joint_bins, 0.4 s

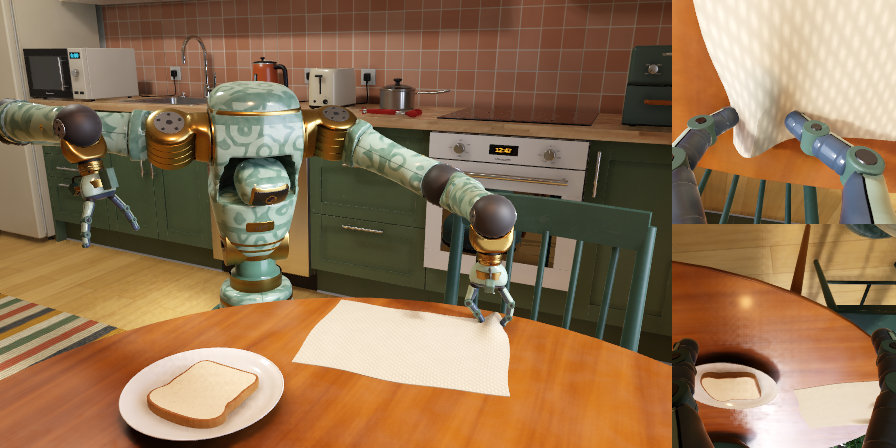R joints 59 102 -40 135 104 -77 -98, 298 -272 146, 19 18 -97, -71 71 0, 83, tips 0 -50 96, 0 49 97. L joints 72 43 -56 67 66 -95 73, 509 288 10, 1 1 -100, -57 -82 -1, 22, tips 0 6 95, 0 -27 96. Torso joints 240. Camera 1219 -195 417, -91 29 -29, 31 95 0

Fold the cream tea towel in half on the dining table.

128 129 128 128 128 129 128 255 128 128 128 128 128 128 128 128 128 129 128 128 128 0 128 107 111 128 163 106 128
